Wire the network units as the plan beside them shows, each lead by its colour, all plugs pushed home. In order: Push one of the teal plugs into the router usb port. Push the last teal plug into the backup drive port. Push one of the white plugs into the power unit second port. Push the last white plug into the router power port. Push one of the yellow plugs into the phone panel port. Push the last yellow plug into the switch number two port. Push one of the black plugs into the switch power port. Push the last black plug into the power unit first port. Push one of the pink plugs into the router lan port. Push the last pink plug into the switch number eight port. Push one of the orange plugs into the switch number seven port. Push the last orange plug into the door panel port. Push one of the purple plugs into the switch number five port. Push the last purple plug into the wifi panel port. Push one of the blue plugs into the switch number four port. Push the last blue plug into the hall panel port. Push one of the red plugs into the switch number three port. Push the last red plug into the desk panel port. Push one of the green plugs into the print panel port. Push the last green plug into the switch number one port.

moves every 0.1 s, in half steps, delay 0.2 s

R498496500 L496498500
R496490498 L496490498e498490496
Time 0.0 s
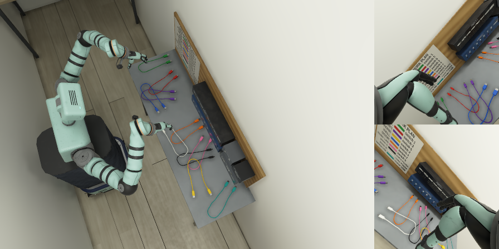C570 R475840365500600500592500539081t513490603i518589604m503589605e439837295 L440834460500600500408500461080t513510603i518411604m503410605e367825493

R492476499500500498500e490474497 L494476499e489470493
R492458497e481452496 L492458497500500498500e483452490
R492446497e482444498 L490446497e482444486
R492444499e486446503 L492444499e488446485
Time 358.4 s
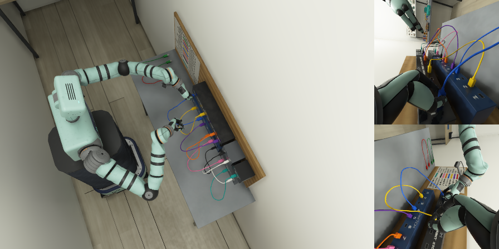C570 R502862379571571503496500600000t513532605i514547605m505537562e462864292 L515870430558578522457506590002t517472603i514451605m506462553e416856467

L516500514500504500500
L520502518500504500500
L522504518
L518504516498500498500
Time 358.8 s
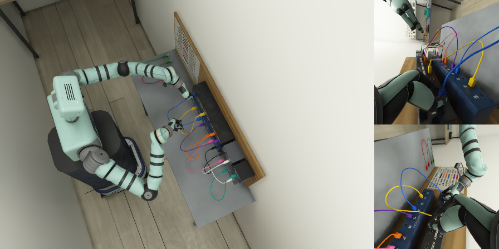C570 R501862379571571503496500600000t513532605i514547605m505537562e462864292 L516870430558579520461505592002t519472603i514452605m506462553e417855465

L513504513
L505504510500500500500
L498504504
L498502504
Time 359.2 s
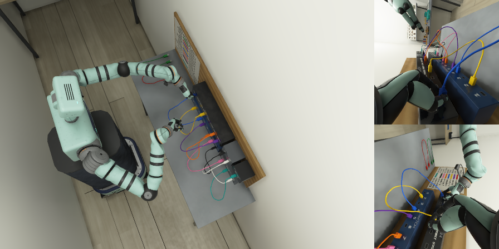C570 R501862379571571503496500600000t513532605i514547605m505537562e462864292 L516870431559579519462506592002t521472603i514452605m506462553e417855464

L499502506
hold
hold
hold
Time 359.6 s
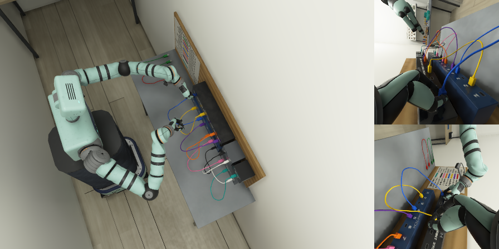C570 R502862379570571503496500600000t513532605i514547605m505537562e462864292 L516870431559579519462506592002t519471603i513451605m506462553e417855466

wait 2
Lt499482493i504519491
Lt500498500i500502500
Lt500501500i500499500
Lt500502500i500499500
Li500499499
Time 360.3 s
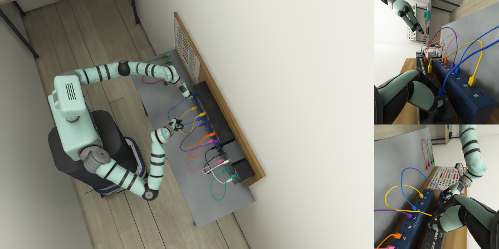C570 R502862379571571503496500600000t513532605i514547605m505537562e462864292 L516870431559579519462506592004t520473603i513449606m506462553e417855466

Lt500503500i500499500
Lt497506501i500494500m500500502
Lt496506501i500493500m500501506
L494496501t495503501i500495500m500500505
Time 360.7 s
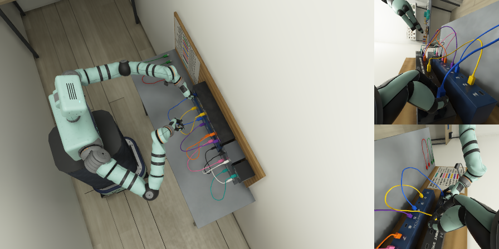C570 R502862379570571503496500600000t513532605i514547605m505537562e462864292 L517871431558579519462506592008t519476603i513447605m506462553e417856466

Lt496501501i500498500m500500505
Lt497500500m500500505
L496496500i500501500
L492488499
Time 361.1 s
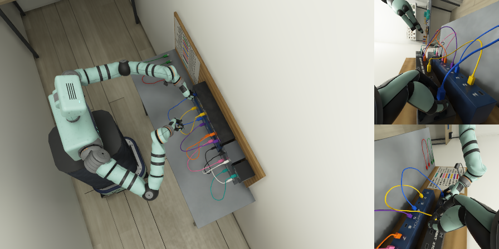C570 R502862379570571503496500600000t513532605i514547605m505537562e462864292 L516871431558579519462506592014t514479605i513442605m506463560e416856466

L484472498
L465460490t500496500i500505500
L439458476
L424472484i500505500
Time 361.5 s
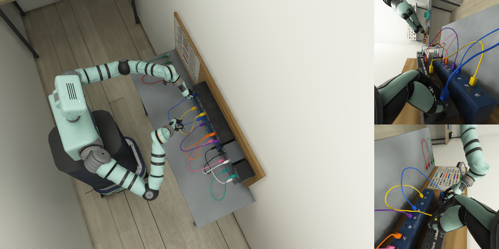C570 R502862379570571503496500600000t513532605i514547605m505537562e462864292 L513866430559579519462506592012t513478604i513443605m506463562e415855469

L423498512502504498500t499496500i500505500
L438526545502506498500i500505500
L463550570502506498500t499496500i500505500
L480564582502506498500t500496500
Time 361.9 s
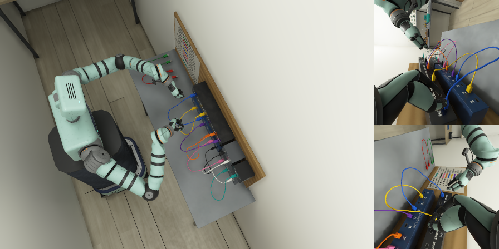C570 R502862379571571503496500600000t513532605i514547605m505537562e462864292 L498865432560577520463505593005t513474604i513450606m506463562e407859480

L485570584504508498500t500496500
L483568584504508498500t500505500i499493499
L483564586504506496500t500511500i499488500
L481562584504506496500
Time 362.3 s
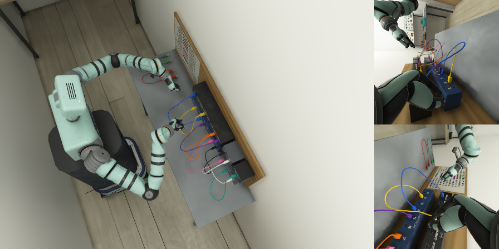C570 R502862379570571503496500600000t513532605i514547605m505537562e462864292 L494882452564575517469504595003t513472604i513450605m506463562e396868487

L479562585504506496500i500493500
L480562582506506495500
L482562582506506497500
L485556574504504498500
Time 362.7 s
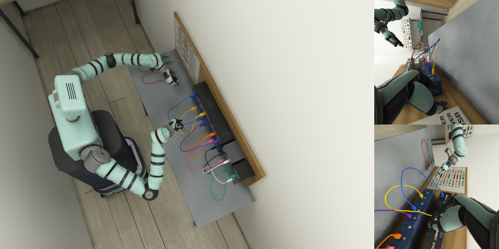C570 R502862379571571503496500600000t513532605i514547605m505537562e462864292 L491895469567573516474502596016t513481604i513441605m506463562e387875490

L488546558504504498500
L492530539
L496512517
L496500502
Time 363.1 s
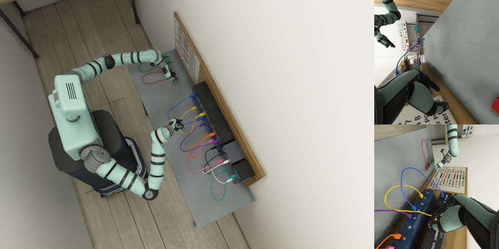C570 R502862379570571503496500600000t513532605i514547605m505537562e462864292 L489905482568571516477501597017t513481604i513441605m506463562e384879490

hold
hold
hold
hold
L500496498
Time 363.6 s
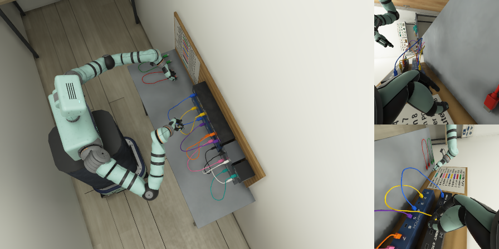C570 R502862379571571503496500600000t513532605i514547605m505537562e462864292 L489906482568571516477500597017t513481604i513441605m506463562e384879490

hold
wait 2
B500502500
B500511500
B500523500
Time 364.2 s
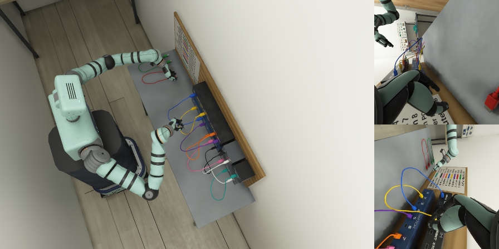C570 R502862379570571503496500600000t513532605i514547605m505537562e462864292 L489906482568571516477500597017t513481604i513441605m506463562e384879490

B500536500
L491500513498500498500 B501546500
B501554500
B501560501
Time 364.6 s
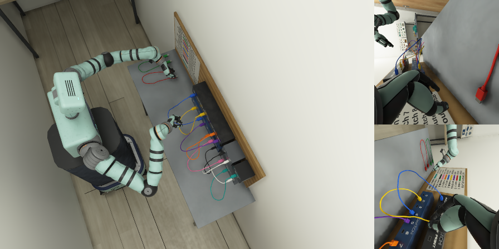C570 R497863389570571504496499600000t513532605i514547605m505537562e456864306 L484905492568571516477500597017t513481604i513441605m506463562e378879503

B501563501
B500561500
B500557500
B501550500
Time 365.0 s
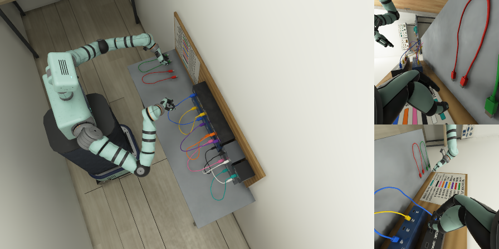C570 R486862415570571503495500600000t513532605i514547605m505537562e445864330 L473906518568571516477501597017t513481604i513441605m506463562e367879528

B501542500
B500531500
B500518500
L501492490
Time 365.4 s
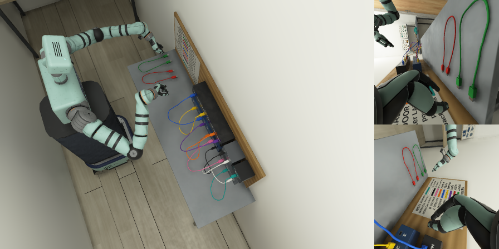C570 R477862434571571503496500600000t513532605i514547605m505537562e437864346 L464906537568571516477501597017t513481604i513441605m506463562e360879544

hold
hold
hold
hold
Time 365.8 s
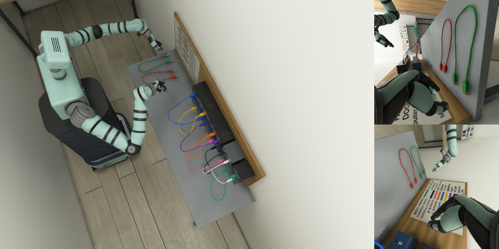C570 R477862435570571503496500600000t513532605i514547605m505537562e436864348 L464905538568571516477500597017t513481604i513441605m506463562e359879546

hold
hold
hold
hold
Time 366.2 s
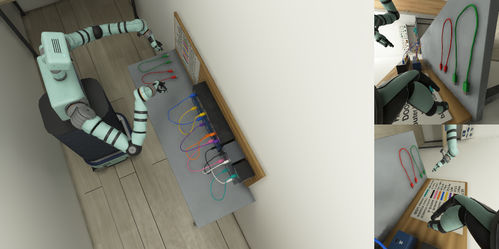C570 R476862436571571503495500600000t513532605i514547605m505537562e437864348 L464906539568571516477501597017t513481604i513441605m506463562e359879546

R500514516500498500500t500496500i499504500
R500534538500496500500t500491500i499510500
R502550554500494500500t500488500i499512500
R501562564500492500500
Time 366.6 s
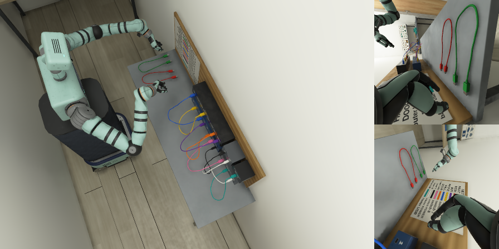C570 R477865438570571504495500600000t513530605i514549605m505537562e437867351 L464905539568571516477500597017t513481604i513441605m506463562e359879546

R501566568500490500500
R503566568502490498500
R501570568502492498500
R499572570500492500500
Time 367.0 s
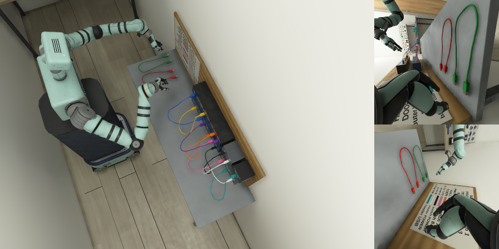C570 R478879453570571508488500599016t512520605i513559606m505537563e437877363 L464906539568571516477501597017t513481604i513441605m506463562e359879546

R499568570500490500500e486540562
R499564572502490498500e486534562
R502564574502492498500e488524564
R504564576500490500500e491516565
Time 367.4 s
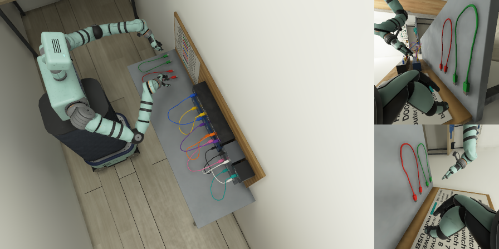C570 R479895468569571513482500598016t513519605i513559606m505537563e435885375 L464906539568571516477501597017t513481604i513441605m506463562e359879546

R503566570500490500500
R503566564502492500500
R501554550502494500500
R500538538502494498500
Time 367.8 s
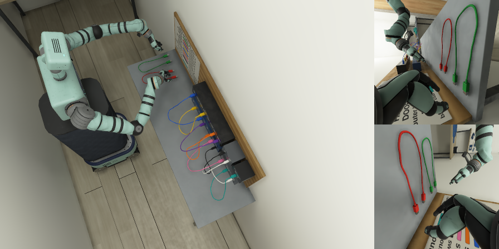C570 R480910485568571517475500597016t513519605i513559606m505537563e432888389 L464906539568571516477501597017t513481604i513441605m506463562e359879546

R498518520
hold
hold
hold
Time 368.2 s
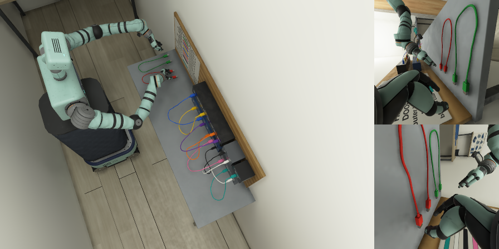C570 R480918492568571520472500596016t513519605i513559606m505537563e431889394 L464906539568571516477501597017t513481604i513441605m506463562e359879546

R500498498
hold
R500498498
R504510502500502500500
R508524503
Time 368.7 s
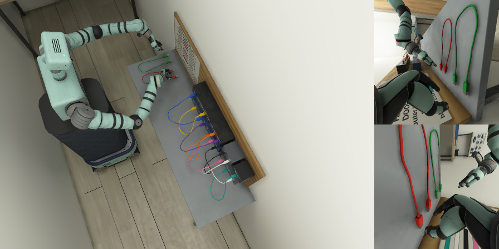C570 R481918492568571520472500596016t513519605i513559606m505537563e431889394 L464906539568571516477501597017t513481604i513441605m506463562e359879546

R508530503500502500500
R506530503t500505500i500497500
R504526504t500507500i500494500
R504520502
